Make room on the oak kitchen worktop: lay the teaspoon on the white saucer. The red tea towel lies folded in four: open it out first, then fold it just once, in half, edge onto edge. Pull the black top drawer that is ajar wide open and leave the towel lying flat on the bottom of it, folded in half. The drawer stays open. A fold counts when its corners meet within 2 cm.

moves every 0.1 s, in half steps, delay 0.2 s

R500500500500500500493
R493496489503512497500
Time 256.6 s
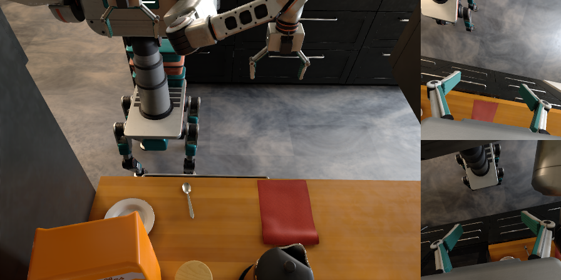C551 R431646484500600500600500499144e348591483 L551663451500600500600500499144e476634465

R485490471506530492481
R471482447511554485500
R460476427513574478489
R453472415517588475500
R451470409518594473489
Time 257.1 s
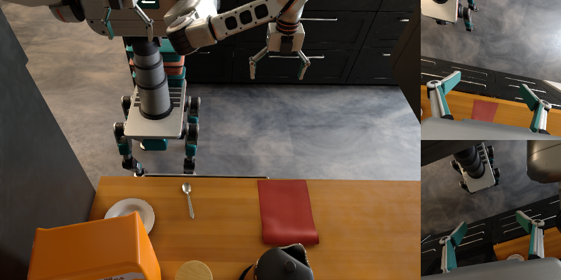C551 R429644480505600503598496482121e344593482 L551663451500600500600500499144e476634465

R451470407520596473500
R450468405520596473489
R450468405518596473500
R450468405518596473488
R450468405518596473500
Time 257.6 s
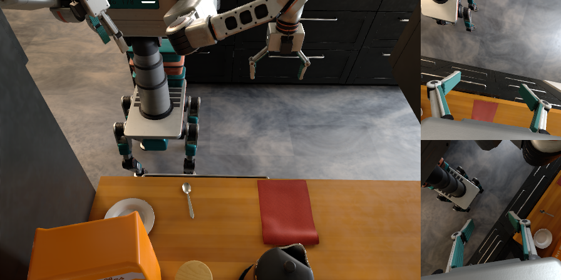C551 R419639462526596506567486427092e327600480 L551663451500600500600500499144e477634466

R450470405518596473489
R448468404518596473500
R448468404518596473494
R452470413517588475500
R459476425516576480500
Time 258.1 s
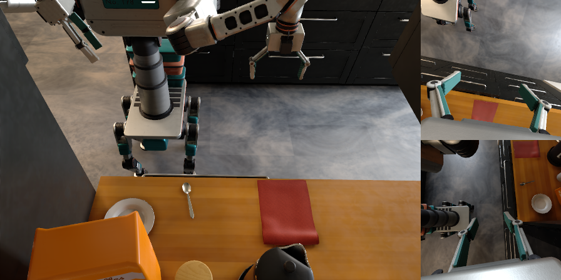C551 R409632442545589492500491400064e311608482 L551663451500600500600500499144e476634466

R470482445511554485500
hold
hold
hold
hold
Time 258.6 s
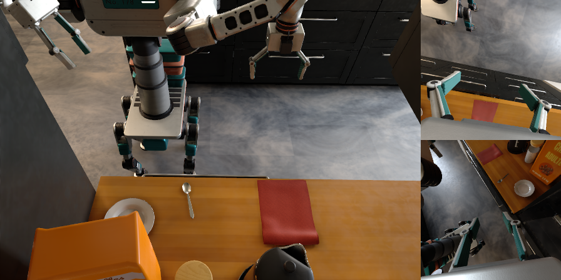C551 R403628432549585482466500406064e307610484 L551663451500600500600500499144e476634466

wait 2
L504498499501502498500
L512492497503508495500
L525482492505516488500
L540470488510526483500
L555458482515536476500e526498496
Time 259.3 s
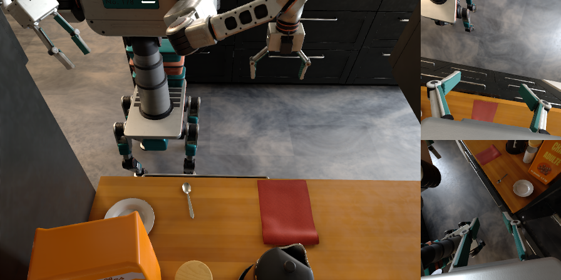C551 R403628432549585482465500406064e307610484 L552662451502600501600498495144e477635465

L571446477521546468500e528494497
L581432468526556463500e538498495
L593418461533562457500e544498495
R500502500 L602408453540568451500e549504496
L607400439547572447500e550502496
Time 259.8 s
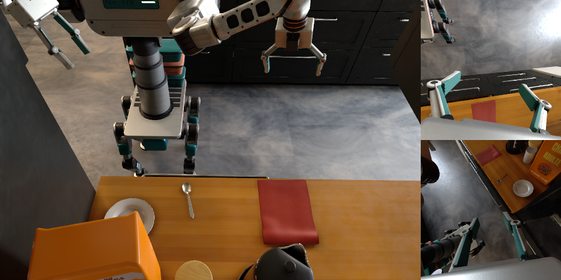C551 R403628432549585482465500406064e307610484 L565651446524597511592482464144e484634465

L606392429552576444500
L603392417560576442500
L598390402564576443500
L591394390569574444500
L579406384571572446500e554508503
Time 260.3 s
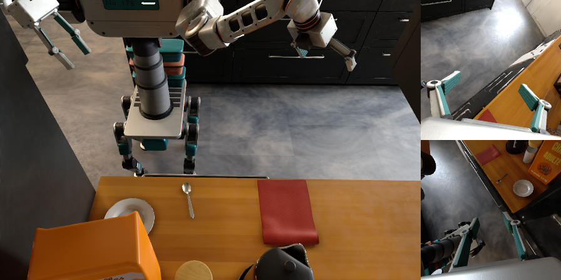C551 R403628432549585482465500406064e307610484 L583633434559578520559476423144e492633464

L569422376574570447500e552512502
L558442373573566452500e546516503
L548464373572560458500e545514506
L539480381567554463500e539514507
L531496392562548467500e535514502
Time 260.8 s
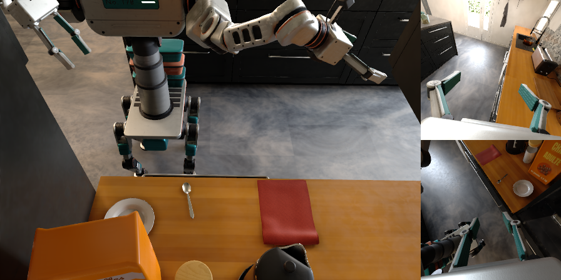C551 R403628432549585482465500406064e307610484 L597617412588544516514507401144e504632465

L526506405555542472500e529512501
L522516421546534479500e526512504
L517520436537528483500e520514499
L511520452528520489500
L507512469517514492500
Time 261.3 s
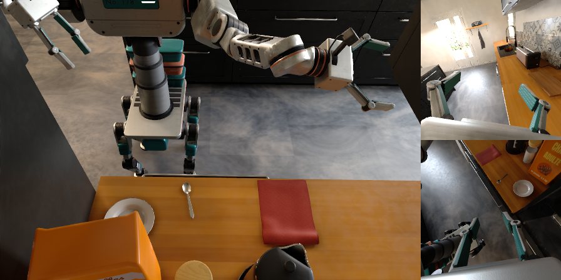C551 R403629432549585482465500406064e307610484 L603617393598521501491546412144e512633466

hold
hold
L501500494
hold
hold
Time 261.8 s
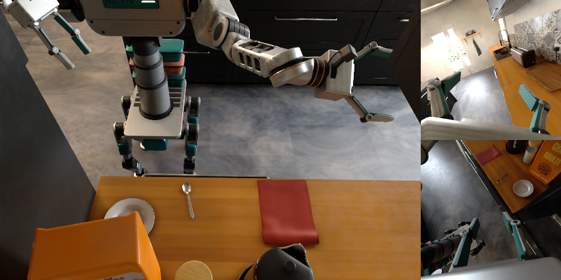C551 R403628432549585482465500406064e307610484 L604619389598518497488553416144e513635466

hold
hold
L500498498502500500500
L501492498504502499500
L502482493507506496500
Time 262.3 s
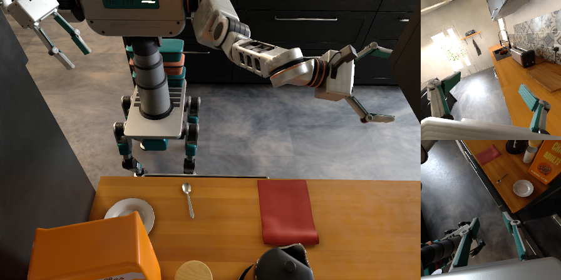C551 R403628432549585482465500406064e307610484 L604619388598518496488553416144e513634466

L503474489513510493500
L503464485516512490500
L504454481521514487500
L503444477525518484500
L504434474530520480500e489490498
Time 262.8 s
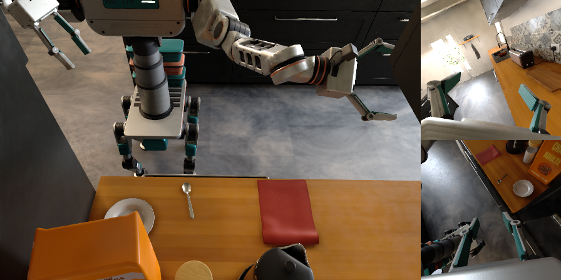C551 R403628432549585482465500406064e307610484 L604615387599514493486559420144e513634466

L503428470534522477500e483488498
L500422467539522472500
L498418466542524469500
L495412464547524464500
Re500498500 L493410463550524461500e483490498
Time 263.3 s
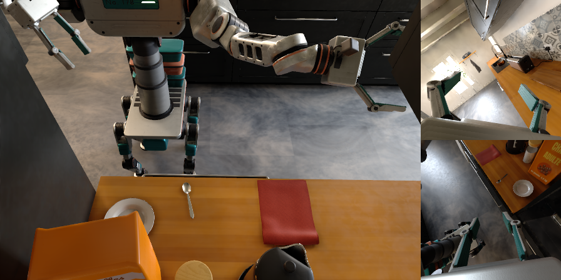C551 R403628432549585482465500406064e307610484 L605600381598502480487578439144e511631466

L490408459553524456500e482486500
L486408458556522451500e480484501
L482412459557522447500e477488497
L475416457560520442500e477490497
L468424454562518440500e475486500
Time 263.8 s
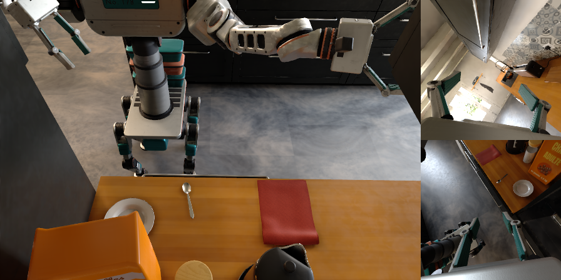C551 R403628432549585482465500406064e307610484 L603584374593486465502595468144e509628466

L462428452563516435500
L456438453564516431500
L451450450563514427500
L449460451562514425500
L451472452558514424500
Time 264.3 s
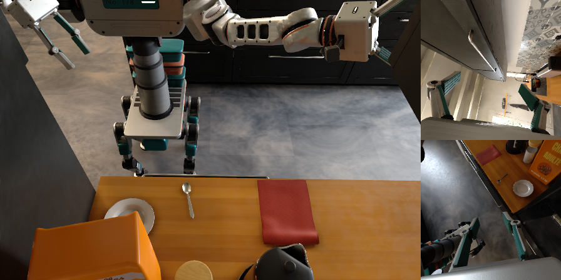C551 R403628432549585482465500406064e307610484 L596569365576467443545589509144e504625466

L457480459553514423500
L462490464548516425500e510486506
L470502468544516426500e524488505
L473512474540518427500e532488507
L473520482536518428500e533486508
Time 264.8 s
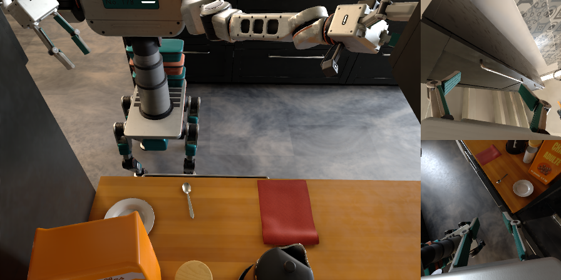C551 R403628432549585482465500406064e307610484 L587565357550458424583548528144e504622467

L472528486533520430500e537488509
L467538492531520433500e533484508
L467548498528522436500e531488511
L466556502526522438500e528486512
L465562507523524443500e530490511
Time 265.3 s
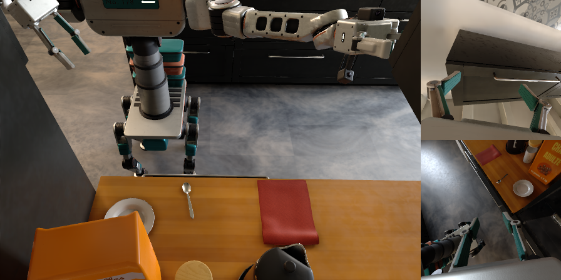C551 R403628432549585482465500406064e307610484 L582570354520459411597498523144e509620469

L464566511520524446500e526490512
L463570515517524451500e527492508
L459570518513524454500e522492507
L460568520512524456500e521492509
L460566522511524460500e523490509
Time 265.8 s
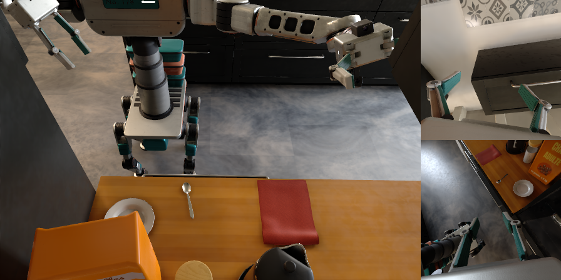C551 R403628432549585482465500406064e307610484 L575583356493468405592462506144e514618470

L461562524509524463500e519492510
L462560523506522466500e518492508
L467554524505520470500e516494506
L468548522504518474500e514494505
L472544521505516476500e514494505
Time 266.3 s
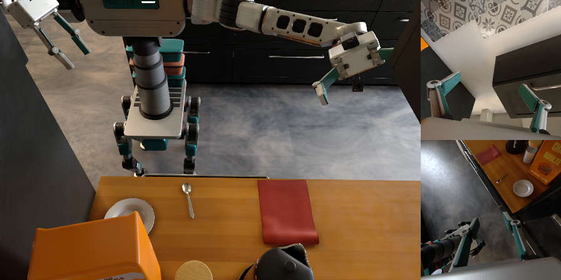C551 R403628432549585482465500406064e307610484 L568594360475476406581442493144e516617471

L476536518504514481500
L479530515502512483500
L484522512501510487500
L489516507500508492500
hold
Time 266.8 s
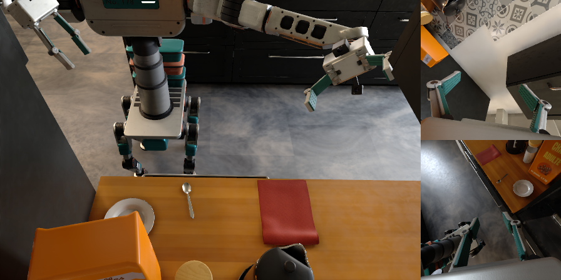C551 R403628432549585482465500406064e307610484 L563601364463482409571431484144e518616472

hold
hold
L499500502
hold
hold
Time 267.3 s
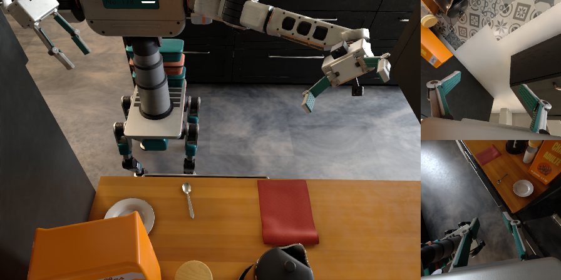C551 R403628432549585482465500406064e307610484 L562603365460483410569429483144e519616472

hold
hold
L502498500500500498500
L502494501499498496500
L505492503501498494500
L507488504500496492500
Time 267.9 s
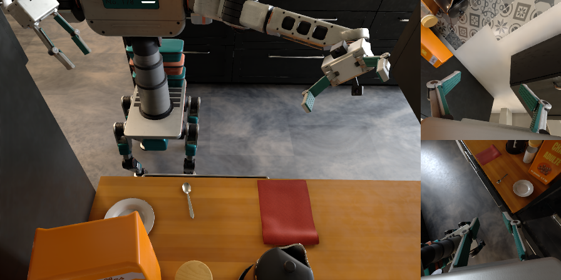C551 R403628432549585482465500406064e307610484 L562603365460484410568429483144e519616472

L510482506500496490500
L510478506499496488500e502502500
L510472508498494484500e500502498
L510468508498494482500e498504499
L509464510497492478500e497502497
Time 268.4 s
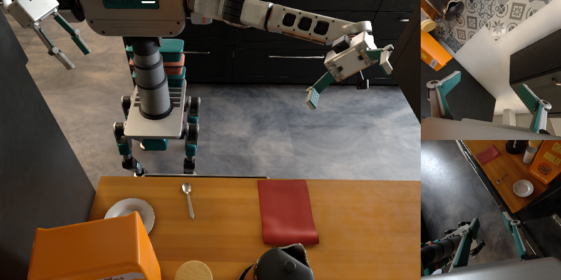C551 R403628432549585482465500406064e307610484 L563600366461486409564425484144e519615472

L507458511496492476500e496498499
L505454511496492474500e498500499
L501450512495492470500e498496499
L497446511496494468500e498502500
L490442511496494466500e496498501
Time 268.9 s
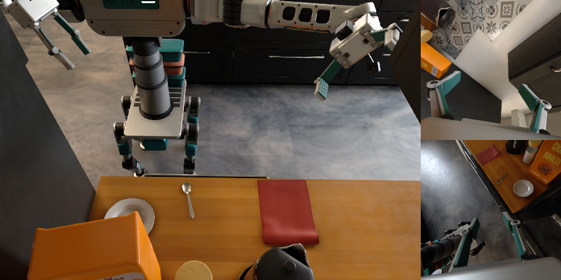C551 R403628432549585482465500406064e307610484 L565592368464490407552416489144e518616472

L484440510495494464500e496500499
L475438508495494462500e491500498
L465436507494494460500e490502494
L456436505496496458500e489502497
L447438503495498456500e489500498
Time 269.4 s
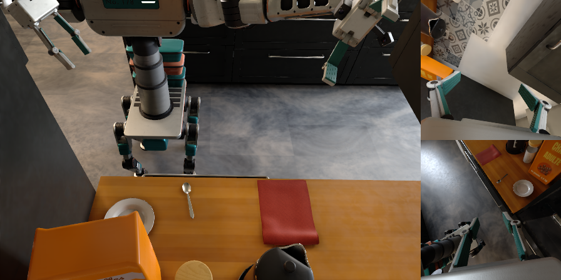C551 R403628432549585482465500406064e307610484 L563581370466496406531405493144e518615472

L436440499497498453500e489500497
L425444496496500451500e486502495
L414448494498500449500e484502494
L405456490498502449500e486504493
L396466488500504449500e482504494
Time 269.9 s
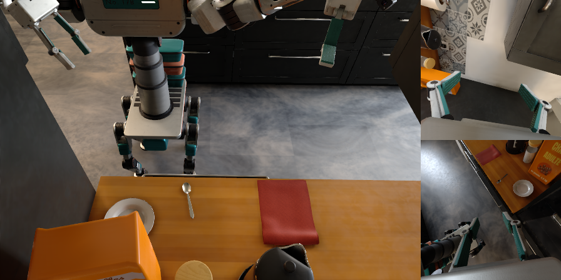C551 R403628432549585482465500406064e307610484 L550568370468505405498400495144e515615471

L389478482502506448500e485508496
L382488479503508446500e485504496
L375500477503508446500e484506492
L371514476505510445500e482508492
L368528472508510447500e480512493
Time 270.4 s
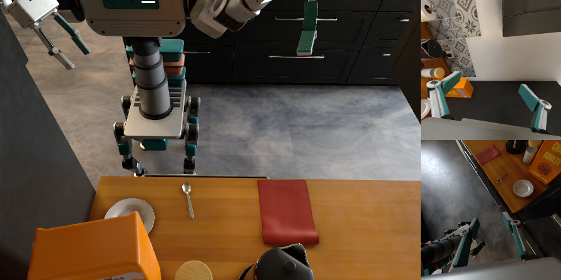C551 R403628432549585482465500406064e307610484 L528563368470517406462407495144e512616470

L367540470508512447500e482510492
L372546473508512449500e480510493
L377552478509512451500e486508493
L385552485509510453500e488506495
L395550490510510454500e494504499
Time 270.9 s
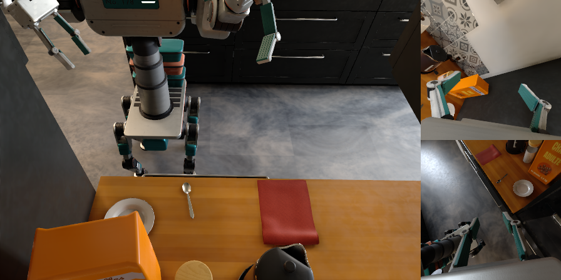C551 R403628432549585482465500406064e307610484 L506569363472531409435425494144e508618469

L407544498509510459500e498496500
L419538505508508463500e507492502
L431536511508506467500e512488505
L439538513509506469500e514488507
L446542513511506470500e513486509
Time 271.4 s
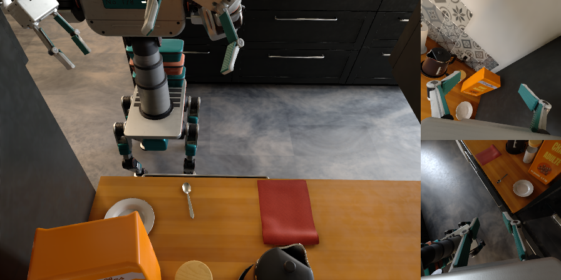C551 R403628432549585482465500406064e307610484 L485579362479544412414449495144e507618469

L454548513512504472500e512488507
L462556511514502474500e515488511
L469564509515502476500e516488508
L477572508517500475500e516488508
L485576508517500477500e516490506
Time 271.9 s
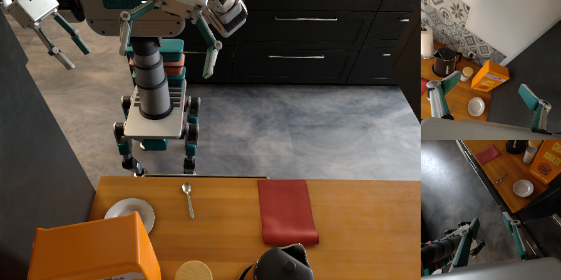C551 R403628432549585482465500406064e307610484 L476588365487553416406467493144e510616470

L492580508518498479500e518490508
L500584508520498481500e516492508
L506584507521496483500e514494509
L512580507519496483500e514492507
L514578509519496485500e514496507
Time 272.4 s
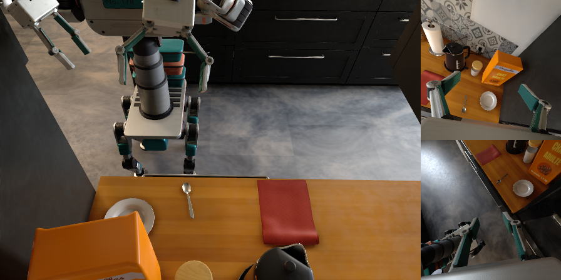C551 R403628432549585482465500406064e307610484 L474604366497563423402482489144e514614471

L519574510517496486500e514494505
L521570509518496488500e511496503
L522564507516494488500e510496506
L520558507514494490500e507496504
L518552508512494491500e507498504
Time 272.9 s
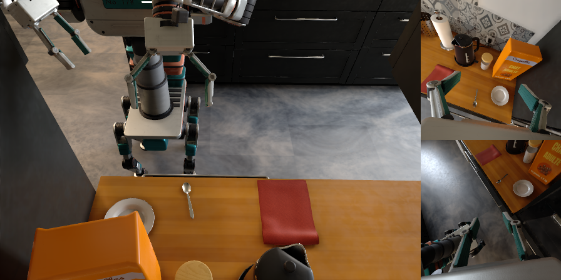C551 R403628432549585482465500406064e307610484 L477617367505571429401492485144e516614472

L518546508511496493500e506498501
L518538506511496495500e505496505
L514530507509498496500
L511522503
hold
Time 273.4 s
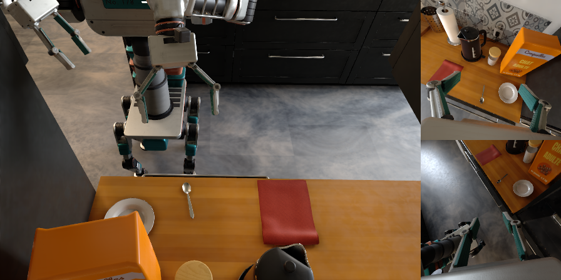C551 R403628432549585482465500406064e307610484 L481626369511576436402499481144e518613473

L504508501
hold
hold
hold
hold
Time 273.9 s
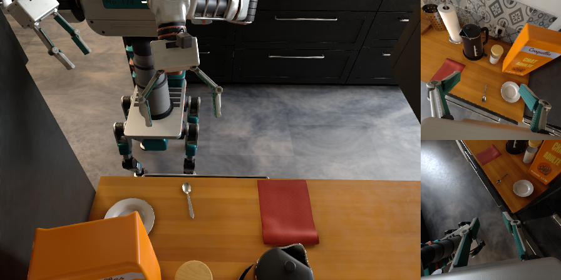C551 R403628432549585482465500406064e307610484 L482628369512576437402500481144e518613473

R500506500 L500506500
R500516498e499518496 L500516498502498500500e496524493
R500528498e498532492 L500530498e497542486
R499542496e498544490 L499546496e498560484
R501554496502502500500e497556486 L499558496e505572480
R501564496e494562485 L501568496e512578481
R501570498502500500500e493568481 L501572496502500500500e513582478
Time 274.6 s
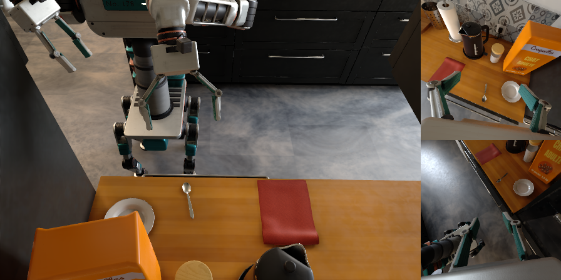C551 R403633431549585482465500406064e306616483 L482633369513577437402500480144e518621471

R499574496502500500500e493572479 L499578496e515584476
R499574496e492574475 L499576496e514584474
R499566496502500500500e494570475 L499570496e514578474
R501560498e494564475 L501562498502500500500e515572476
R501560496e493564473 L501562496e514570474
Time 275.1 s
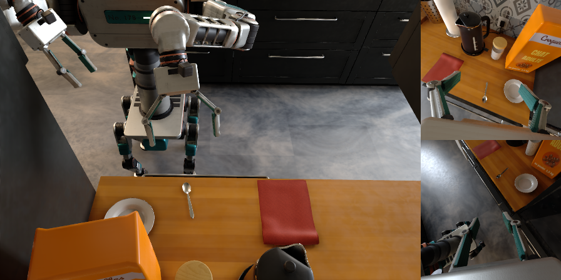C551 R403647431549585482465501407064e304629479 L482648368513577438402500480144e521637466

R499564496502500500500e493568471 L499566496e516572471
R499564496e492568469 L499568494e518572471
R499560496e494566466 L501564496502500500500e518570471
R502556500502498501500e496564466 L501560498e518568471
R502556500e496564466 L500558500e518566471
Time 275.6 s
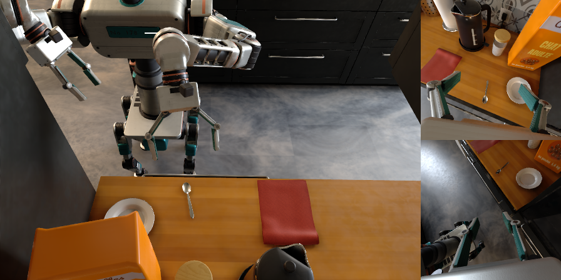C551 R403659430549585483464502407064e303642473 L482660367513578438402501481144e524651461

R501558498e494564466 L500562498502500501500e518564471
R499554496502500500500e494562466 L501556498e518560471
R500556500e492564465 L501556498e517560469
R500556500e493568463 L500558500e519564469
R500560500e494570460 L500560500e519564469
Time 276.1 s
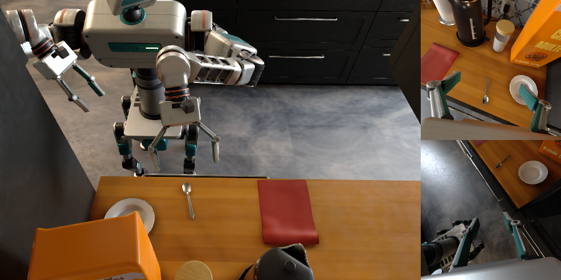C551 R403669430549586484465503406064e302654467 L482671367512578439402500481144e528663456

R500558498e494570460 L500560498e517562469
R500552502e497564462 L500552500e515556470
R499552504e497566462 L499552502e516556471
R500554502e499564463 L500552502e516554473
R500550502e500562465 L500548502e515550476
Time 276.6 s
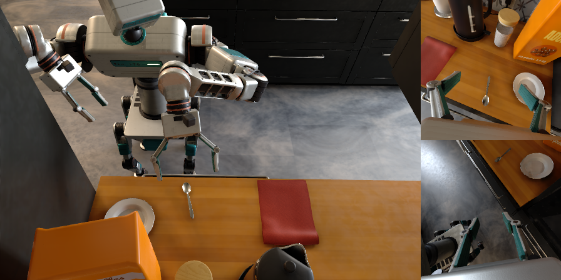C551 R403679430549586484465503407064e300665461 L482681367512578439402500481144e531673451

R500546502500500500500e500556467 L500542502e513544478
R499542504498500500500e501554469 L501538504e514542480
R499544504e501556469 L501540504498500499500e516542482
R501546504498500500500e503558468 L501544504e516544482
R499542506e503556468 L499538506e515540484
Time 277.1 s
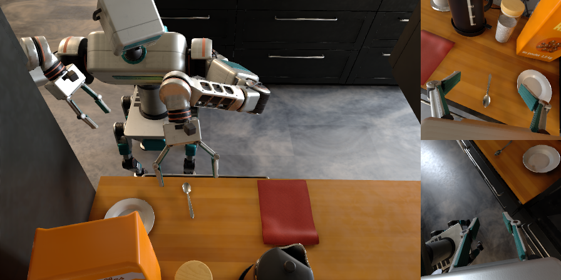C551 R403690430549586484464502407064e300679453 L482691368512578439402500481144e535684446

R500534508498500500500e506548472 L500526508498500500500e511534487
R500524508496500501500e502536481 L500516508498500500500
L499508506498500500500
R501504506 L499498504
L499498504498500500500
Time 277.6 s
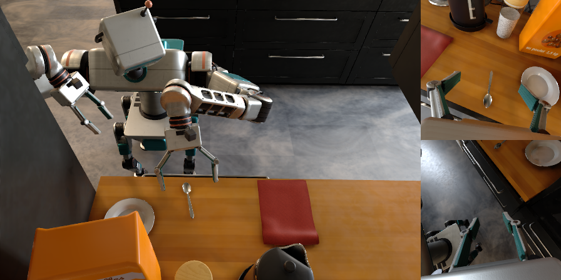C551 R403697431549586483464501407064e301687449 L482697368512577438402500481144e537690443

R500504500500500500500
hold
hold
hold
L499516496509498502466
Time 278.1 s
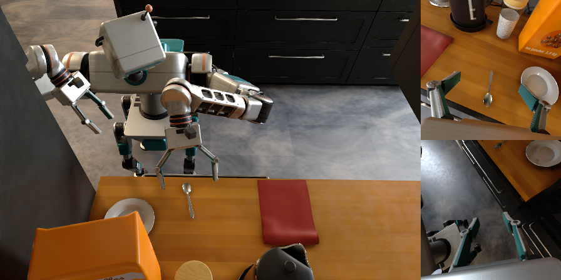C551 R403697432549585481464500407064e301687448 L482697369512576437402500481144e538691443

L498532492517498504460
L495550487528498506460
L494560485534498506460
L494558485532498507460
L495550489528498506460
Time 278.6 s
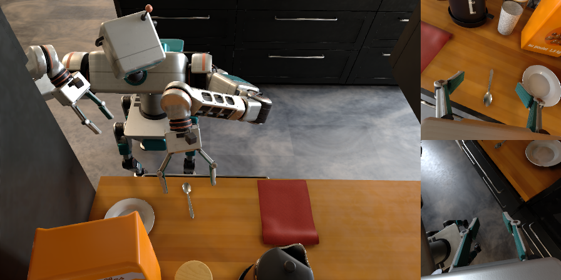C551 R403697432549585481464500407064e301687448 L481701368511582444402500480106e535691442

L496534493517498504460
L497518497509498504460
L498508499504500501467
hold
L500502500500500500500
